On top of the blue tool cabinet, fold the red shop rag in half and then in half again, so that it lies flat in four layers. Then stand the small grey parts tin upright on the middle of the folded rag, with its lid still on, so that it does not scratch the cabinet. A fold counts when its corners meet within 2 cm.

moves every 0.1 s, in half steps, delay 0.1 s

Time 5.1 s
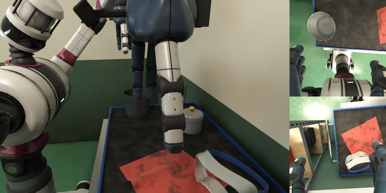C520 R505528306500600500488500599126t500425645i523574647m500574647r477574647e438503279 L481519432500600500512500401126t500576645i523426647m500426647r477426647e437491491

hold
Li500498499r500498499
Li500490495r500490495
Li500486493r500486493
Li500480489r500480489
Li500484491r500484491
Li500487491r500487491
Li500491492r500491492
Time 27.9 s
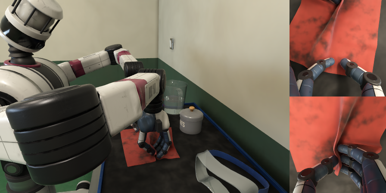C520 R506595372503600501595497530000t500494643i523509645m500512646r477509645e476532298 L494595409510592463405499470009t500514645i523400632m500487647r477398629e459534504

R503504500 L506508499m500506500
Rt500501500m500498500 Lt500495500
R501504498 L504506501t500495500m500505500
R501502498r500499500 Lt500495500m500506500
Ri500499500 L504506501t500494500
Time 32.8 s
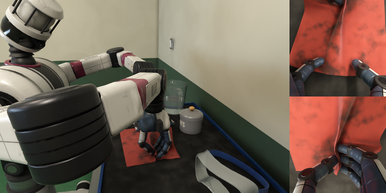C520 R507595372503600501595497530000t500493643i523508646m500511646r477508645e476532298 L501595410505592461401500486055t500537645i523397629m500465646r477400631e461537503

hold
hold
hold
L500514500503500502500m500499501
hold
hold
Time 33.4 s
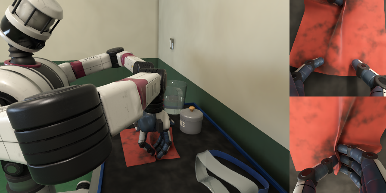C520 R507595372503600501595497530000t500493643i523508646m500511646r477508645e476532298 L501595410505592461401499486055t500537645i523397629m500465646r477400631e461538503

L499512502t500496499m500505500r500498498
L497512500t500489498i500503502m500515498r500501500
L496514499t500479495i500505504m500531492r500503502
L493512500t500468490i500506505m500546481r500504503
L497512500t500467489i500506505m500539481r500504503
L498510499t500508503i500496497m500480507r500490491
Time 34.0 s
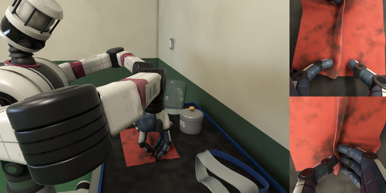C520 R507595372503600501595497530000t500493643i523508646m500511646r477508645e476532298 L500595410504592461401498486016t500524642i523401632m500491640r477405635e461538503

L496508499t500516506m500470512r500492493
L496508499t500519506m500466512r500491492
L496508499t500520506m500483504r500496497
Lt500517505m500486504r500497497
Lt500515503m500489502
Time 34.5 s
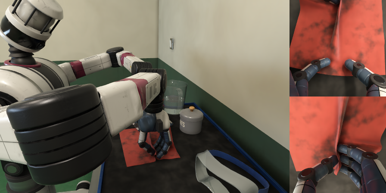C520 R507595372503600501595497530000t500493643i523508646m500511646r477508645e476532298 L499595410505592461401499486031t500524643i523398630m500476645r477399631e461537503

Lt500514502r500499499
Lt500513502m500492502
Lt500511501
Lt500499500m500502500r500501501
Lt500490498i500502502m500511498r500504504
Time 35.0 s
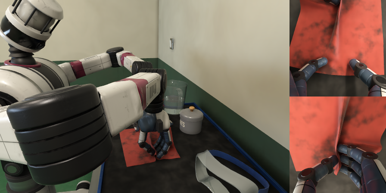C520 R507595372503600501595497530000t500493643i523508646m500511646r477508645e476532298 L499595410504592461401499486045t500534646i523398630m500472646r477397629e461537503

L498516499500500503500t500483496i500505505m500520494r500506505
L500514500i500508506m500519495r500506505
L504512501500500503500t500488498i500507506m500508498r500506505
Lt500505501i500495495m500484504r500495496
L503510500t500508503m500484505r500494495
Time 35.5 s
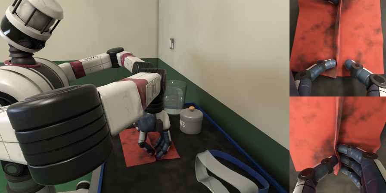C520 R507595372503600501595497530000t500493643i523508646m500511646r477508645e476532298 L499595410502592461401496486016t500522643i523405635m500488642r477402633e461538503

L500510500t500509503i500493494r500494494
L497512498t500507503m500492503r500497497
L494512498m500492503r500500499
L494514498t500501501m500499502r500501501
L494514498t500494499i500505504m500509499r500504504
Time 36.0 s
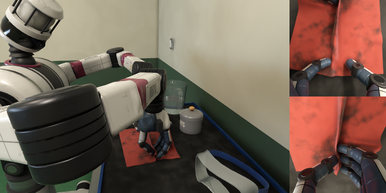C520 R507595372503600501595497530000t500493643i523508646m500511646r477508645e476532298 L498595410502592461401497486029t500525644i523397629m500479645r477397629e461537503

L494514498t500483494i500506505m500525490
L494514498t500473488i500506505m500539479r500506505
L498512499t500476490i500506505m500531483r500506505
L501510498t500486496i500506505m500512496r500507505
Lt500493499i500507505m500504501
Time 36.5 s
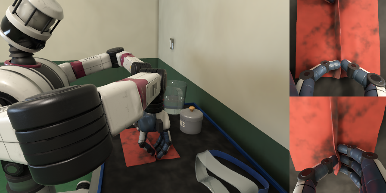C520 R507595372503600501595497530000t500493643i523508646m500511646r477508645e476532298 L497596410502592461401496486000t500514641i523404635m500498638r477401633e461538504

Lt500496501i500507504m500500503r500506505
Lt500498501i500507504m500497504r500507505
Lt500499501i500507504m500496503
Li500507504m500496503
Lt500501502i500503502m500496502
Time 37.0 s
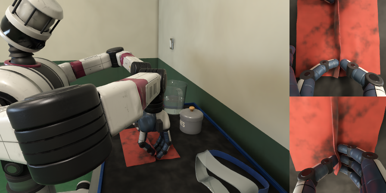C520 R507595372503600501595497530000t500493643i523508646m500511646r477508645e476532298 L497595410502592461401497486002t500513642i523414641m500494643r477405635e461537504

Lt500502502i500498499m500496502r500505503
Li500493496r500503502
Li500491495m500497502r500502501
Li500492494m500497502r500500499
R503502500 L501512498t500499501i500496497m500501500r500501501
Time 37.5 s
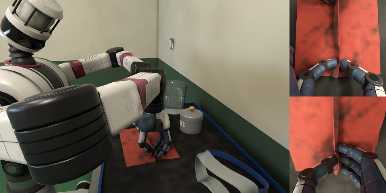C520 R507595372503600501595497530000t500493643i523508646m500511646r477508645e476532298 L497595410503592461401497486005t500513643i523409639m500491645r477406636e461537504

R503496500 L501510498i500497498m500502499r500505503
R502492501t500499500i500501500m500499500r500501500 L501506498t500498500i500498499m500503499
R500492500t500494501i500506501m500503500r500506501 Li500498498r500507504
Rt500488501i500510501m500507500r500510501 L501504498t500498500
R497500498t500487501i500510501m500508500r500511501 L501502498t500498500i500501501m500502500
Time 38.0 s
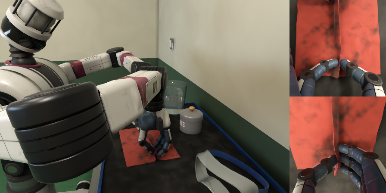C520 R507594372503600500595497530003t500491644i523511646m500512646r477510646e476531298 L497595410502592461401497486002t500513643i523408638m500494644r477407636e461537504

R496502499 Lt500498500i500505503
R494502498 L498500499t500498500i500506504r500505503
R494502498 Li500503502m500502499
R494502498 Lt500497499i500503501m500503499
R496502499 Li500502501r500504503
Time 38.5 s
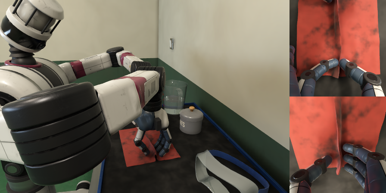C520 R505594372503600501595497530022t500480645i523519647m500519646r477520647e475531297 L497595410503592461401497486000t500512644i523412641m500494644r477410638e461537503

R496500499 L500502500
R498500499 Li500503502
Lr500506503
Li500502501r500506504
hold
R500502500 Lr500505503
Li500501500r500507504
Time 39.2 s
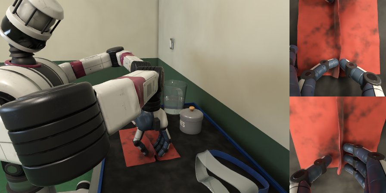C520 R505593371502600501595498530022t500479645i523519647m500519646r477520647e475531297 L497595410503592461401497486000t500512644i523417643m500494644r477411639e461537503

R500504500 Lr500506503
R500508500 Lr500506504
R500512500
R500512500
R500512500 Lr500504502
Rt500499501 Lr500503502
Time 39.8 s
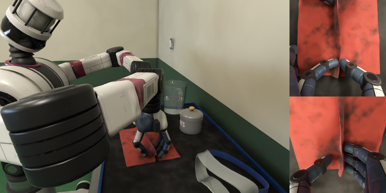C520 R505595371502600501595498530022t500480644i523519647m500519646r477520646e475531297 L497595410503592462401497486000t500512644i523418643m500494644r477412640e461536503

R502514501
Lr500504502
Rt500498501 Lr500503502
hold
Rt500498502r500500501 Lr500504502
R500514500501498498500t500497502m500501501 Lr500503502
R500512500
Lr500504502
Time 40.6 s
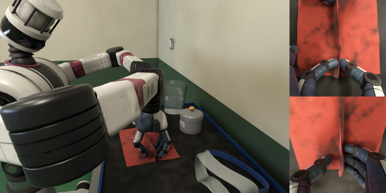C520 R505595372503600501595497530021t500480644i523519647m500519646r477519646e475532297 L497595410503592462401497486000t500512644i523418643m500494644r477411640e461537503

Rt500496502 Lr500503502
Rt500498501m500499500r500499500
R500510500t500504499i500497499m500496499r500497499 Lr500504503
R498510499t500511496i500493498m500493498r500493498 Lr500503502
R497512498t500519492i500489496m500489496r500489496 Lr500502501
R497510498t500526487i500485495m500486495r500485495 Lr500501500
R496508499t500523488i500487495m500487495r500487495 Lr500501501
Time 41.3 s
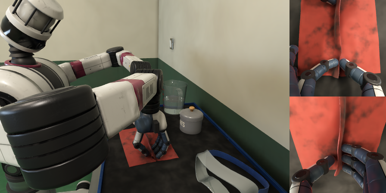C520 R504595371503600501595497531007t500488641i523514645m500513645r477513645e475532296 L497595410503592462401497486000t500512644i523418643m500494644r477411640e461537503

R496508499t500515493i500491498m500490497r500492498 Lr500504502
R498510499t500511495i500496500m500489498r500497500 Lr500504502
Rt500506498i500501502m500491499r500502502 Lr500501500
Rt500502500i500503502m500493500r500504503 Lr500504502
R500512500t500499501i500504502m500494500r500505503 Lr500505503
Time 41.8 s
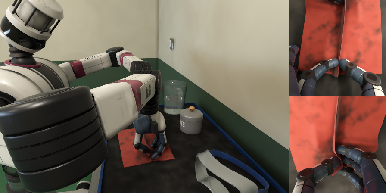C520 R503596371504600501595496531000t500496639i523504643m500512644r477502642e475532296 L497595410503592461401497486000t500512644i523418643m500494644r477411639e461537503

Rt500497502i500504502m500496501r500505503 Lr500506504
Rt500496503i500504502r500504502
Rt500495503m500498501r500504502 Lr500505503
Ri500503501 Lr500503502
Rt500496502i500503501m500500501
R498512499t500498501i500502501m500499501r500502501
R498508499t500499501i500501501
Lr500503501
R500506500
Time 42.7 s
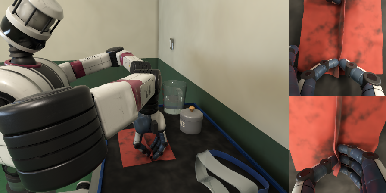C520 R503595371504600501595496531000t500492642i523509645m500510645r477507645e475532296 L497595410503592462401497486000t500512644i523418643m500494644r477411640e461537503

R500504500m500498500 Lr500503502
Lr500506503
R500502500 Lr500507504
Rt500501500i500499500 Lr500505503
Lr500506503
hold
Rr500500501
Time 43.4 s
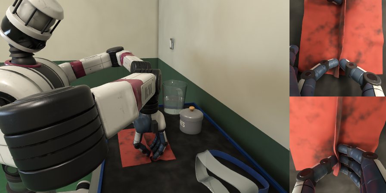C520 R503595371503600501595497531000t500492643i523508646m500510646r477508645e475531296 L497595410503592462401497486000t500512644i523418643m500494644r477413640e461537503

hold
Rm500498500r500499500
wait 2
R500502500t500499500i500501500m500499500r500501500
R500500500t500495501i500505501m500503500r500505501
Rt500491502i500508501m500507500r500509501
R501498498t500490502i500508501m500508501r500509501
R501496498500500503500
R500494500498500506500t500494501i500503500m500503500
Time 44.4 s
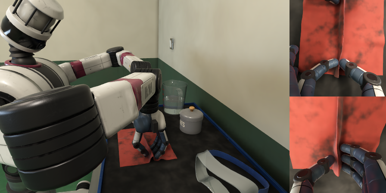C520 R503595371503600501595497531013t500484645i523515647m500515647r477515646e474531296 L497595410503592462401497486000t500512644i523418643m500494644r477413640e461537503

R500494500498502506500t500497500
R500494500t500499500
R500494500
hold
R500500500
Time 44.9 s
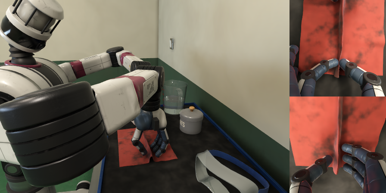C520 R503593371500600500595500530019t500481645i523517647m500517646r477517647e475531297 L497595410503592462401497486000t500512644i523418643m500494644r477413640e461537503

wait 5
R500498500
hold
hold
Rt500501500i500499500r500499500
Rt500505500i500495500m500496500r500495500
hold
Rt500505500i500495500m500496500r500495500
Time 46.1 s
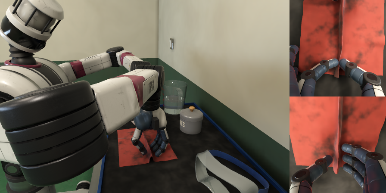C520 R503592371500600500595500530018t500482645i523516647m500517646r477516647e475530297 L497595410503592462401498486000t500512644i523418643m500494644r477413640e461537503

Rt500505500i500495500m500495500r500495500
Rt500505500i500495500r500495500
Rt500505500i500495500m500495500r500495500
Rt500505500i500495500m500495500r500494500
Rt500505500i500495500m500495500r500494500
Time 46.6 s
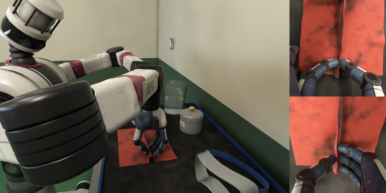C520 R503593371500600500595500530004t500489645i523509647m500510646r477509647e475530297 L497595410503592462401498486000t500512644i523418643m500494644r477413640e461537503

Rt500505500i500495500m500495500r500494500
Rt500506500i500495500m500494500r500494500
Rt500507499i500495500m500493499
Rt500504498i500498499m500496498r500498499
Rt500509496i500496498m500493497r500497498
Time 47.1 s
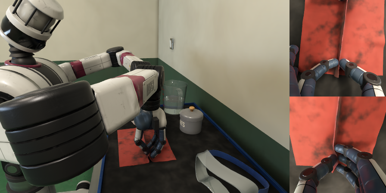C520 R503593371500600500595500530000t500491647i523503647m500508649r477501647e475530297 L497595410503592462401498486000t500512644i523418643m500494644r477413640e461537503

Rt500510495i500496498m500492497r500497498
hold
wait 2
R500496500 L500496500
R500488500500502500500 L498488499499500502500
R500480500500504500500 L498478499
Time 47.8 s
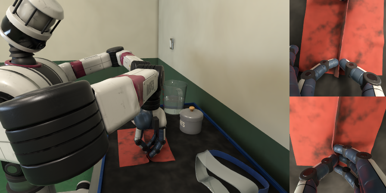C520 R503592371500600500595500530000t500492646i523501646m500509648r477498645e475530297 L497594410503592461401497486000t500512644i523418643m500494644r477415641e461536503

R500474500498506499500 L500470500500498500500t500498500m500502500
R500470500498506499500 L502464501500496497500t500499500i500497498m500500501r500498499
R500470500500506500500 L500466500i500495497r500495498
R500478500 L499474502t500498500i500494497m500501500r500494497
R500486500499502502500 L500482500i500494497r500495497
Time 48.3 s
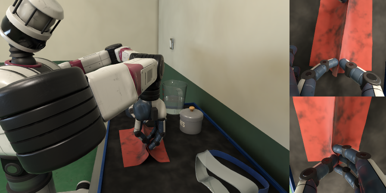C520 R503585371500600500597500525000t500492646i523500646m500509648r477498645e474527297 L497586409505592461401498484001t500512644i523415641m500493645r477414641e459533504

L500492500m500502499r500497498
L500498500
R500500500 Li500499499
Lt500498499r500499499
R502498501 L500500500501498498500
R504496501501500498500 L500496500501496498500
R509494502501498498500 L500494500500494497500
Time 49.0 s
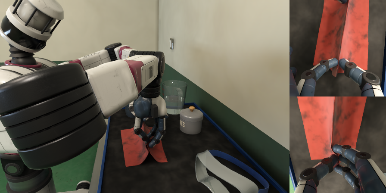C520 R503583371500600499597501524000t500492646i523500646m500509648r477498645e474526298 L497584410505592461401499483000t500511644i523410638m500493646r477410638e459531504

R516490505501496496500 L502488501501490496500
R526486509502494494500 L505482504502484494500
R539478512502492494500 L512476507502484491500
R549474514503492492500 L523472510502486491500
R557474518502496491500 L539472514503492492500
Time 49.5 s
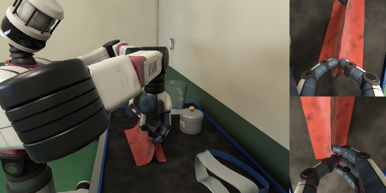C520 R509580373503600501596497528000t500492646i523499646m500509648r477498645e474525300 L498580410514592463404504473000t500511644i523410638m500493646r477410638e457527504

R561476518502500491500 L551474516502496494500
R561478518502500494500 L560476517502498494500
R558478519502500494500 L560478517502500494500
R557478518502500491500 L557478518502500491500
R551480516504500488500 L550480517504500488500
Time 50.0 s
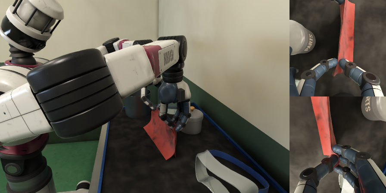C520 R525573378509600503595490530000t500492646i523499646m500509648r477498645e478523309 L512573415520592466405510469000t500511644i523410638m500493646r477410638e458525502

R522488507506500479500 L521488508506500482500
R488500496508500473500 L488500496509500474500
R461510486508500473500 L462510487509500472500
R449520484508500476500 L450520483508500473500
R446532485508500479500 L445532484506500479500
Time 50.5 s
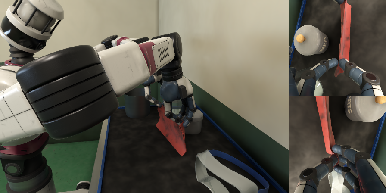C520 R528571379527596508591472529000t500492646i523499646m500509649r477498645e475522304 L515571416537588471409529471000t500511644i523410638m500493646r477410638e456522502

R446536482506500482500 L445536484505500484500
R446540482505500486500 L448538483505500486500
R449542484504500488500e481524458 L449542484505500486500
R452546484504500488500e484526465 L452546484504500488500
R454546485503500490500e486524469 L454546485503500490500
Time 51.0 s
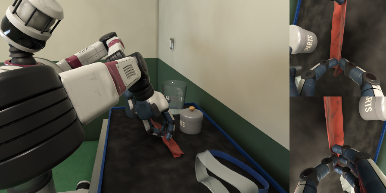C520 R514581374543589513585455527000t500492646i523499646m500509649r477498645e468526290 L501581411551582476415545472000t500511644i523410638m500493646r477410638e454519502

R457544488503500492500e490524477 L457544488503500492500
R463542490503500492500 L463540490503500492500
R473530492 L474530491502500494500
R482518494500500497500 L482518494
L491508498501500498500
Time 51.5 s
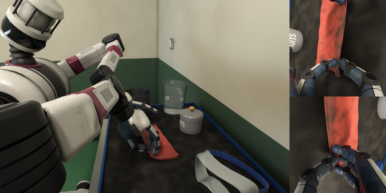C520 R504591371550585516581447525000t500492646i523499646m500509649r477498645e466532284 L491592408558578478419553474000t500511644i523410638m500493646r477410638e459521496

hold
hold
R498500499501500498500 L498500499
R497496500t500507497i500501500m500493497r500502501 L497496500t500501500i500497498m500500499r500497498
R496494499500500500500t500497499i500511501m500501498r500512502 L496494499t500505501i500492494m500494501r500493495
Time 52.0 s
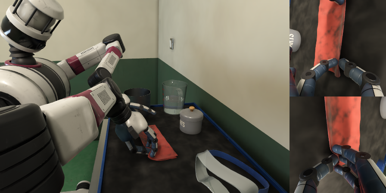C520 R503592371551585516581447525000t500492646i523499646m500509649r477498645e465533283 L490593408559578478419553474000t500511644i523410638m500493646r477410638e459521495

R494494498t500499499i500508501m500498498r500509501 L494494498i500490493m500493501r500491494
R491494496t500490499i500515501m500506498r500515501 L491494496t500510501i500491494m500488502r500492494
R488492496t500495499i500505500m500501499r500505500 L488492496t500505501i500494495m500494501r500494495e501500496
R484492495t500489499i500511500m500509499r500511500 L484492495t500508500m500491500r500496497
R479490494t500489500i500511500m500510500r500511500 L479492494t500506500i500498498
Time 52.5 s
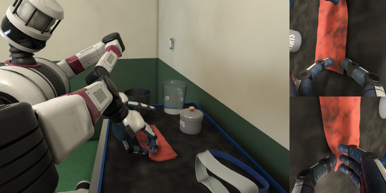C520 R501591370551584516581447525007t500487645i523511646m500512646r477511647e464532282 L488591407559578478419553474017t500518645i523399630m500483647r477400631e459520495

R476486492 L476486492i500498498
R476482492 L475482494m500498500
R483478492 L478474506i500496496
R490474493t500499500 L480466523t500504500i500496496m500496500
R498464493 L474454535t500512500i500496496m500488500
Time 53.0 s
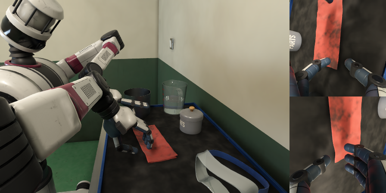C520 R495587368551584516581446525027t500477645i523522647m500521647r477521647e461530280 L482586406559578478419553474028t500524645i523401632m500478646r477397629e458516494

R501458496t500496500i500504500m500504500r500505500 L466448539502504501500t500517500m500483500
R503466502500508503500t500488500i500512500m500513500r500513500 L474462528507514508500
R507480508498516506500t500483500i500517500m500517500r500517500 L488482513512524514500m500492500e479504532
R510488510497520508500e526482535 L496494505515530516500
R507494510498524509500i500508500e528484536 L493494502516532515500
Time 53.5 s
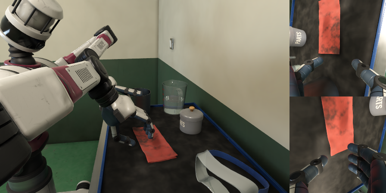C520 R495578368550586513583448521045t500468645i523531647m500531647r477531647e460525281 L475577413553582476415550484059t500539645i523401632m500462647r477397629e448511505

R504496511498526509500 L492494501518532513500
R509494512500524507500 L492492501519532512500
R508498513500524507500 L492494501519532512500
R509502514500524510500 L490496500519532512500
R511502516500526510500 L490496500520530507500
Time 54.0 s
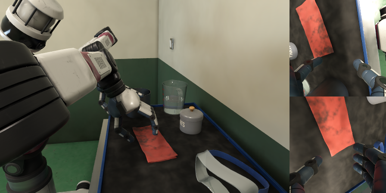C520 R497577371545589501589455502062t500460645i523538647m500539647r477539647e466520291 L473575414535591477410539518062t500541645i523401633m500461647r477397629e448512506

R511502516501526508500 L490496500521530506500
R509500514501524508500 L488496499521532506500
R511502516501524508500 L488496499522532504500
R511502516501524508500 L490496497522532501500
R511502516502524507500 L490498497522530501500
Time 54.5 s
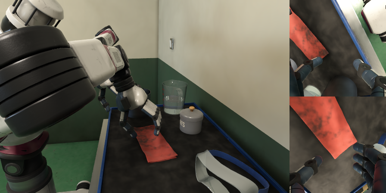C520 R500577375536593492591463480062t500459645i523538647m500539647r477539647e471517300 L469574414524596487418527550062t500541645i523401633m500461647r477397629e450511501

R511500516504524508500 L490498497522530501500
R511502516504526508500 L490498497521532498500
R511502516504526508500 L492498497521532496500
R509502514504524508500 L492498497522530494500
R511502516504524508500 L494498495522530494500
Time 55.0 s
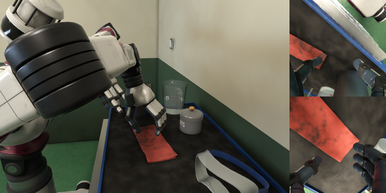C520 R502578379526596488586471458062t500459645i523538647m500539647r477539647e474516308 L467574414523597499437515576062t500541645i523401633m500461647r477397629e453508493

R512502514505524506500 L494498495520532493500
R511502516505524506500 L496500495519532492500
R509500514505524506500 L498500493518530489500
R509500514505526506500 L507502478514524491500
R511502516505526506500 L523506460510518493500
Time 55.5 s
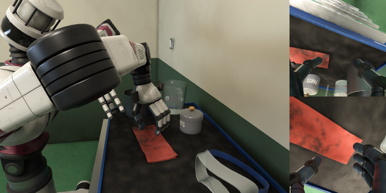C520 R505578383516598487576479439062t500459645i523538647m500539647r477539647e476516313 L466573412532594510462503592062t500541645i523401633m500461647r477397629e454504484

R512504514508524506500 L549514442505510496500
R512502514508524506500 L569518432
R510502513506524505500 L576520429
R511502516506524505500 L573520432
R509502514508524503500 L562516441
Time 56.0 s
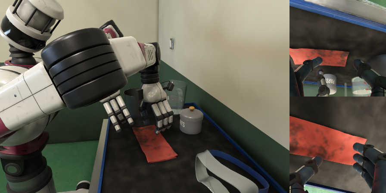C520 R507579387508599490561487422062t500459645i523538647m500539647r477539647e478518317 L479577397535593512470499595062t500541645i523401633m500461647r477397629e460507468

R510500513508524503500 L549512454
R509500514508524503500 L533508470
R509502514508522503500 L519506482
R509502512508520503500e506512502 L509502492
R507502508506518502500
